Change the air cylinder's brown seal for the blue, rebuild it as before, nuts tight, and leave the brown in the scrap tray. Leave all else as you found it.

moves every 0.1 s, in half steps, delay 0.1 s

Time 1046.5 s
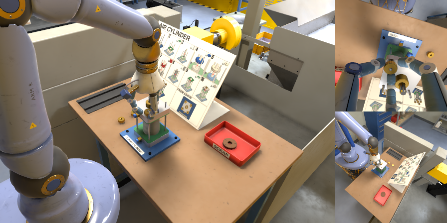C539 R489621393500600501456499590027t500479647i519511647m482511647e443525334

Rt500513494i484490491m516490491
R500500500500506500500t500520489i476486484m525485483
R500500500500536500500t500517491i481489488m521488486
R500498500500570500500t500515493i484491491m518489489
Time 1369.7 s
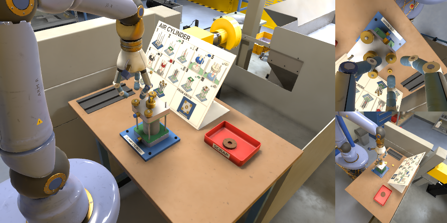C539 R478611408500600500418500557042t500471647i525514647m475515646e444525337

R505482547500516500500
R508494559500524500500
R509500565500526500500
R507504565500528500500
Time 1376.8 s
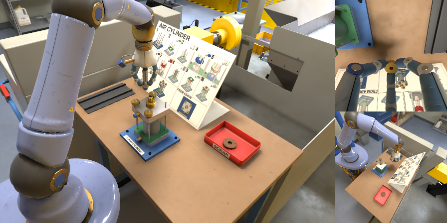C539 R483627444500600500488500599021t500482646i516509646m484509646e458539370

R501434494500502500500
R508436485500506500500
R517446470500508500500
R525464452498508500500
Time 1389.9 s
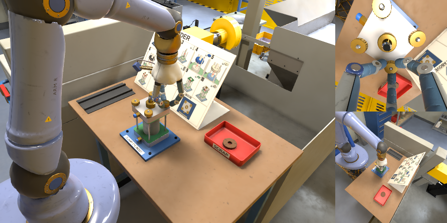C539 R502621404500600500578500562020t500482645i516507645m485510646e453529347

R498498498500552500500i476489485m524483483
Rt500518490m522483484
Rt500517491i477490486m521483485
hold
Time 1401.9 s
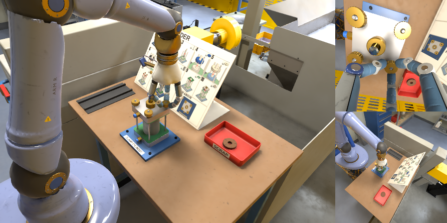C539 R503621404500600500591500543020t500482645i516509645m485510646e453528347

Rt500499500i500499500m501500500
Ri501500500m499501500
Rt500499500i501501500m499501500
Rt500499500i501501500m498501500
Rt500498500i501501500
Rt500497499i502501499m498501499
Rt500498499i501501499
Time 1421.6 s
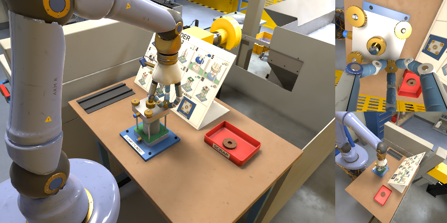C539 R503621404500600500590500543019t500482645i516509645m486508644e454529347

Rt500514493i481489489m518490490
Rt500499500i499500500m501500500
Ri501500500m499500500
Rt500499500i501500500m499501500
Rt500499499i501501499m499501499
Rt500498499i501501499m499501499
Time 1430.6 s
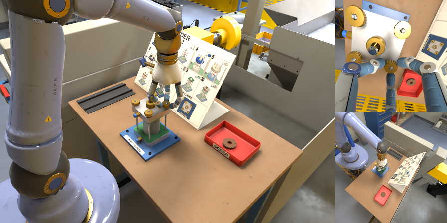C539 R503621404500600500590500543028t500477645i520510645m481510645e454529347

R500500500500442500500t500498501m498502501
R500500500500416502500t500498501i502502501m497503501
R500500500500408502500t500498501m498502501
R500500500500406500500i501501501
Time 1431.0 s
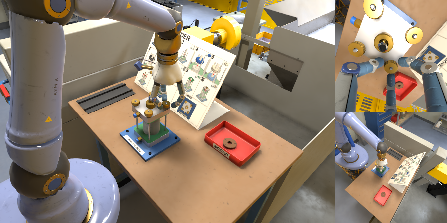C539 R503621404500600500561500579033t500475646i522512646m479512645e454529346

R500498498500408500500
R500498498500432500500
R500500500500470500500
R498500500500492500500
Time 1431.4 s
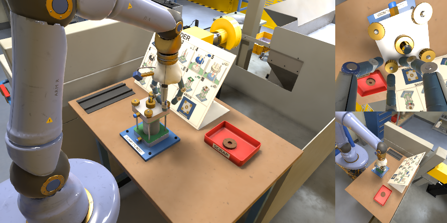C539 R503621404500600500509500600035t500474647i522513647m478513646e455529346

hold
hold
Rt500505500i495498500m503498501
hold
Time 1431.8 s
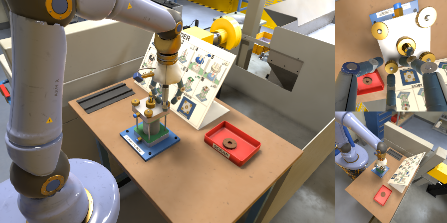C539 R503621404500600500507500600034t500475647i522512647m478512646e455529346

Rt500506500i495497500m504498500
Rt500504499i495497498m506497498
Rt500514494i483490491m518490491
Rt500511495i485491492m514492493
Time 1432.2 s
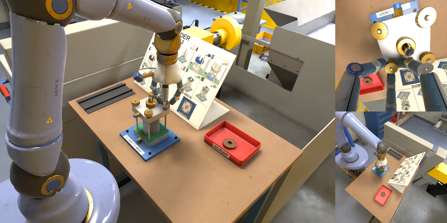C539 R503621404500600500508500600022t500481646i517510646m484509646e455529346

R500500500500522500500i487492494m511493495
R500500500500558500500t500509496i488493494m510494495
R500500500500584500500t500508497i489494495m509494496
R500500500500592500500t500509496i488493494m510494495
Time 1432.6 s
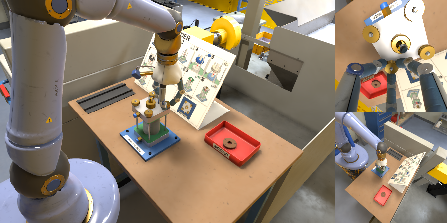C539 R502621404500600500544500590021t500481646i516509646m484509646e454529346

R500500500500594500500t500510496i487493494m511493495
R500500500500592500500i487492493m511493494
R500500500500568500500i487493494
R500500500500532500500t500509496i488493494m510493495
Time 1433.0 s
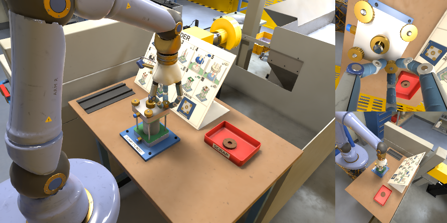C539 R502621404500600500589500546021t500481646i516509646m484509646e454529347

Rt500507497i491495496m507495497
Rt500505498i493496497m505496498
hold
Rt500503499i496498499m503498499
Rt500501500i499500500m501500500
Rt500499500i501500500m499500500
Rt500499500i501501500m499501500
Rt500498499i502501499m498501499
Rt500497499i502501499m498501499
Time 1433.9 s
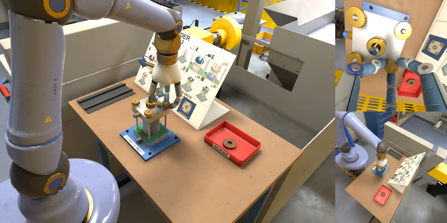C539 R502621404500600500590500543025t500479647i518510647m482510646e454529347

Rt500495500i504502500m496502500
hold
hold
hold
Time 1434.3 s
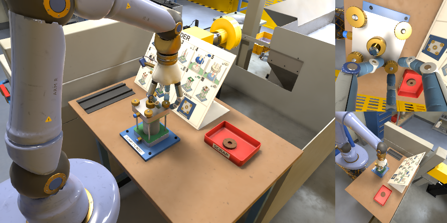C539 R502621404500600500590500543033t500475646i522512646m479512646e454529347

R500498500500480500500m499501500
R500498500500442500500
R500500500500416500500
R500500500500408500500
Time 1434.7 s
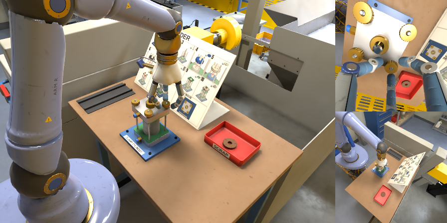C539 R502621404500600500574500567035t500474647i522512647m478513646e454529346

R500500500500406500500
R500500500500408500500
R500498500500432500500
R500498498500468500500
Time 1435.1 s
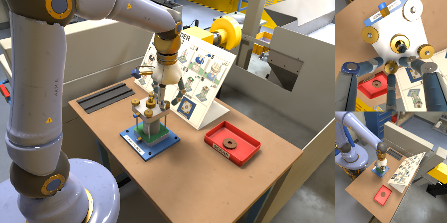C539 R502621404500600500515500599035t500474647i522512647m478513646e455529346

hold
R500500500
hold
Rt500505500i496498500m503498500
hold
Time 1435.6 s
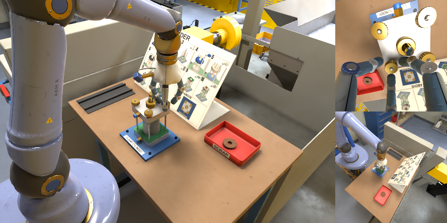C539 R502621404500600500508500600034t500475647i522512647m478513646e455528346

Rt500505500i496498500m503498500
Rt500503500i497498500m503498500
Rt500504499i495497498m504497499
Rt500513494i483491491m516491492
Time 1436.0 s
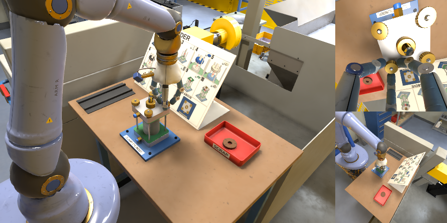C539 R502621404500600500508500600024t500480647i517510647m482511646e455528346

Rt500516492i480488488m520489489
Rt500514493i482490490m517490490
R500498500500520500500t500512494i484491491m515491491
R500498500500558500500m515491492
R500498500500584500500i484492492m514491492
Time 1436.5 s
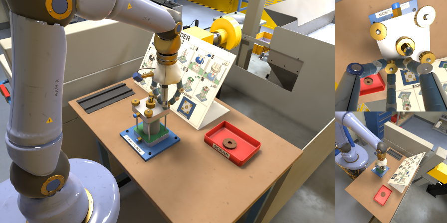C539 R502621404500600500520500598021t500482646i516508646m484510645e455529346

R500498500500594500500t500513494i483492491m515490491
R500498500500594500500t500514493i481491489m517489490
R500498500500590500500t500515493i481490489
R500498500500568500500
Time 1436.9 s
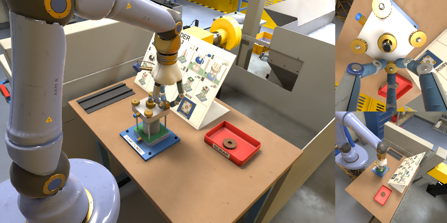C539 R502621404500600500578500562021t500482646i516508646m484510645e454529347

R500498498502532500500t500514493i481491489
Ri481491490
hold
hold
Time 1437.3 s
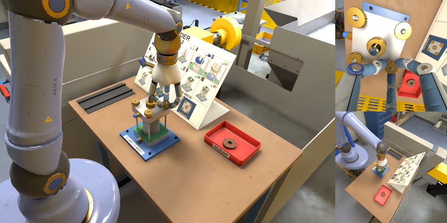C539 R502621404500600500590500543021t500482646i516509646m484510645e454528346

Rt500507497i490495496m508494496
Rt500501500i499500500m501500500
Rt500499500i501500500m499500500
R500500500t500498500i501501500m499501500
Rt500498499i501501499m498501499
Rt500498499i502501499
Rt500497500i503502500m497502500
Rt500497500i503502500m498501500
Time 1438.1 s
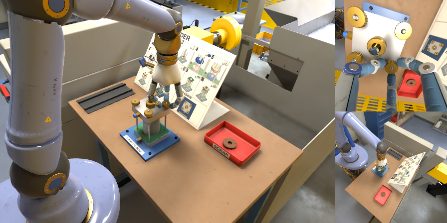C539 R502621404500600500590500543028t500478645i520510646m481512645e454528346

Rt500497501m498501501
Ri502501500m498500501
R500500500500480500500t500498501i501501501
R500500500500444500500
R500500500500416500500
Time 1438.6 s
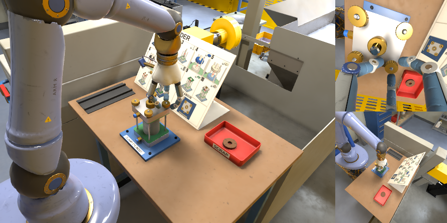C539 R502621404500600500584500554034t500475647i522512647m478513646e454528346

R500500500500406500500
R500500500500408500500
R500498500500410500500
R500498500500432500500
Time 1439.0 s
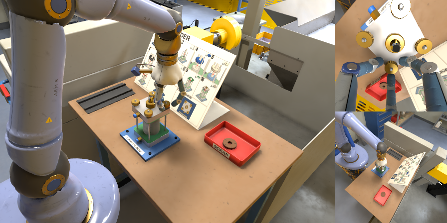C539 R502621404500600500530500595035t500475647i522513647m478512646e455529346

R502500500500468500500
R500500500
hold
hold
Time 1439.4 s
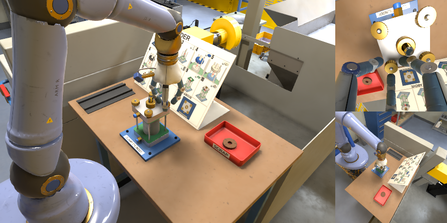C539 R502621404500600500508500600035t500475647i522513647m478512646e455529346

Rt500505500i495497500m504498500
hold
Rt500505500i495497500m504498500
Rt500504499i494497498m504498499
Rt500513494i484491491m515491492
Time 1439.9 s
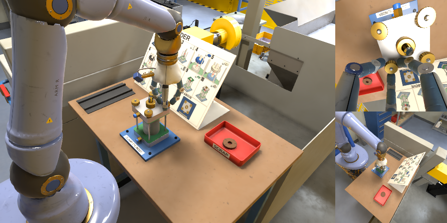C539 R502621404500600500508500600023t500481646i517509647m482510646e455529346

Rt500511495i486492492m513492493
R502500500500520500500t500508497i488493494m511494495
R502498500500558500500t500508497i487494494m511494495
R502498500500584500500t500509496m511493494
R502498500500594500500t500511495i485493492m512492493
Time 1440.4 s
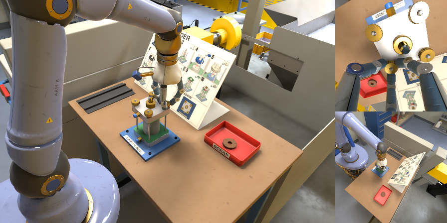C539 R502621404499600500536500593021t500482646i517508646m484509646e455529346

R500498500500594500500i484493492m513492493
R500498500500590500500t500512494i483493491m514492493
R500498500500568500500
R500498500500532498500t500511495i484493492m513492493
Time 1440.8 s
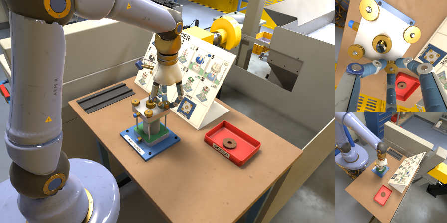C539 R502622404499600500587500550021t500482646i516508646m484509646e454529347

Rt500509496i486494493m512494494
R500498500500500500500t500507497i489495495m509495496
hold
Rt500504499i494498498m505497498
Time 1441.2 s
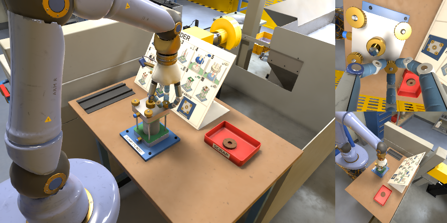C539 R502621404500600500590500543021t500482646i516509646m483509646e454529347

Rt500501500i499500500m501500500
Rt500499500i501500500m499500500
Rt500499499i501501499m499501499
Rt500498499i502501499m498501499
Rt500498500
Rt500496500i503502500m497502500
Ri503502500
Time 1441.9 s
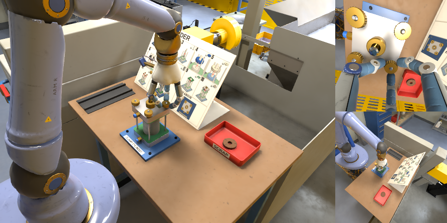C539 R502621404500600500590500543029t500478646i520510646m480511645e454528347

Ri503502501m498502501
Rt500498501
R500500500500480500500m499501501
R502500500500444500500i500501500
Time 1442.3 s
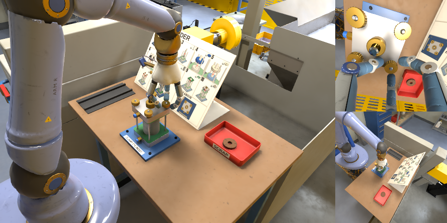C539 R502621404500600500588500548035t500474647i522512647m478513646e454529347

R502500498500416500500
R500500498500406500500
R498500500500406500500
R498500500500410500500
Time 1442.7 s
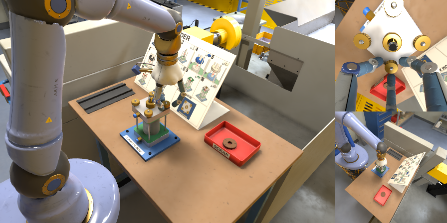C539 R502621404500600500538500593035t500474647i522513647m478513647e454528346

R500500500500432500500
R500500500500468500500
R500500500
hold
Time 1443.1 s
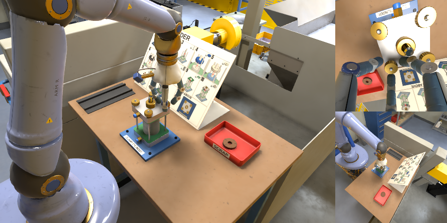C539 R502622404500600500508500600035t500474647i522513647m478513647e455528346

hold
Rt500506500i496497500m504497500
hold
Rt500506500i496497500m505497500
Rt500504498i495497498m505497498
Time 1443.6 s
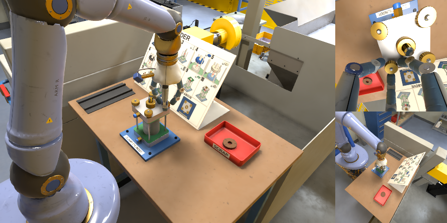C539 R502622404500600500508500600026t500480647i519510647m482511647e455529346

Rt500512494i485492492m515491492
Rt500501500i498500500m501499500
R500498500500520500500t500503499i496498499m504498499
R500498500500556500500t500510496i489493495m512493494
R500500500500584500500t500517492i480489488m520488488
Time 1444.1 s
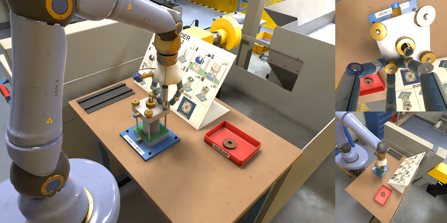C539 R502622404500600500520500598023t500481646i517509646m483510647e455529346

R500500498500594500500t500514493i483492490m516489490
R500498498500594500500t500511495i486494493m513490493
R500498498500590500500t500509496i488495494m510490494
R500498500500568500500i488496494
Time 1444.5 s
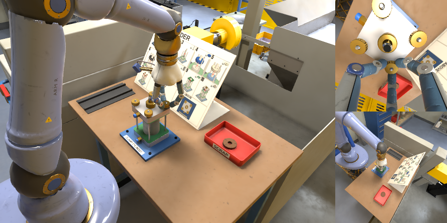C539 R502622404500600500578500562021t500482646i517508646m485511646e454528346

R500498500500532500500t500508497i488496495m509490495
R500498498500508500500t500507497i490497496m507492496
Ri491497496m507492496
Rt500506497m507492496
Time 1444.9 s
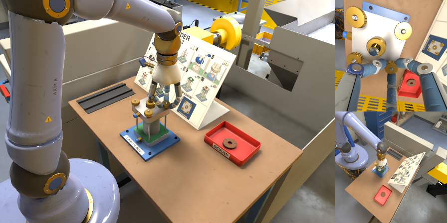C539 R502622404500600500590500543022t500482646i517509646m484510646e454528347

Rt500503499i495499498m503496498
Rt500501500i499500500m501500500
Rt500499500i501500500m499501500
Rt500499500i501501500m499501500
Rt500498500i501501500m498500500
R500500500t500497500i502501500m497501500
Rt500495500i504503500m495502500
hold
